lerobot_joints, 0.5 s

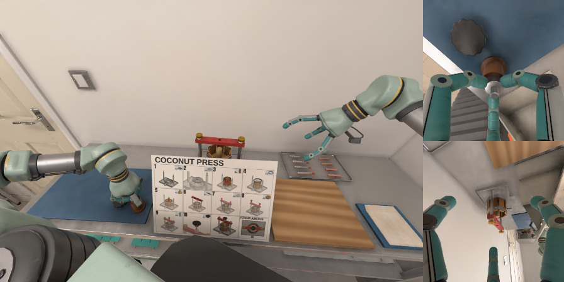R joints 89 23 -74 60 -101 99 37, 629 -63 284, 0 56 -83, -86 42 28, 130, tips 0 -73 147, 63 36 147, -63 36 147. L joints 102 97 -126 130 -133 86 25, 256 451 71, 0 0 -100, 97 23 0, 22, tips 0 20 131, 16 -9 131, -16 -9 131. Torso joints 446. Base. Head 26 40. Camera 102 39 641, 69 33 -65, 44 -90 0
{"right_j1.pos": 89.3, "right_j2.pos": 23.1, "right_j3.pos": -74.4, "right_j4.pos": 60.2, "right_j5.pos": -101.4, "right_j6.pos": 98.6, "right_j7.pos": 37.2, "right_grip.pos": 91, "right_thumb_x.pos": 0.0, "right_thumb_y.pos": -73.0, "right_thumb_z.pos": 146.7, "right_index_x.pos": 62.7, "right_index_y.pos": 36.3, "right_index_z.pos": 147.1, "right_middle_x.pos": -63.3, "right_middle_y.pos": 36.3, "right_middle_z.pos": 146.9, "left_j1.pos": 101.8, "left_j2.pos": 97.1, "left_j3.pos": -125.9, "left_j4.pos": 130.5, "left_j5.pos": -132.8, "left_j6.pos": 86.4, "left_j7.pos": 24.5, "left_grip.pos": 16, "left_thumb_x.pos": 0.0, "left_thumb_y.pos": 20.0, "left_thumb_z.pos": 131.0, "left_index_x.pos": 15.8, "left_index_y.pos": -9.5, "left_index_z.pos": 130.6, "left_middle_x.pos": -16.4, "left_middle_y.pos": -9.1, "left_middle_z.pos": 130.8, "t1.pos": 446.1, "forward.pos": 0.0, "left.pos": 0.0, "turn_left.pos": 0.0, "pan.pos": 25.8, "tilt.pos": 40.1}

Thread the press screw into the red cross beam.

{"right_j1.pos": 89.3, "right_j2.pos": 23.1, "right_j3.pos": -74.4, "right_j4.pos": 60.3, "right_j5.pos": -101.4, "right_j6.pos": 98.6, "right_j7.pos": 37.3, "right_grip.pos": 91, "right_thumb_x.pos": 0.0, "right_thumb_y.pos": -73.3, "right_thumb_z.pos": 146.0, "right_index_x.pos": 62.5, "right_index_y.pos": 36.5, "right_index_z.pos": 146.7, "right_middle_x.pos": -62.7, "right_middle_y.pos": 36.6, "right_middle_z.pos": 146.8, "left_j1.pos": 103.0, "left_j2.pos": 98.5, "left_j3.pos": -122.3, "left_j4.pos": 131.7, "left_j5.pos": -132.1, "left_j6.pos": 91.6, "left_j7.pos": 24.4, "left_grip.pos": 5, "left_thumb_x.pos": 0.0, "left_thumb_y.pos": 12.6, "left_thumb_z.pos": 127.2, "left_index_x.pos": 5.7, "left_index_y.pos": -3.5, "left_index_z.pos": 124.4, "left_middle_x.pos": -6.1, "left_middle_y.pos": -3.6, "left_middle_z.pos": 124.8, "t1.pos": 446.1, "forward.pos": -0.1, "left.pos": 0.1, "turn_left.pos": 0.0, "pan.pos": 25.8, "tilt.pos": 40.1}
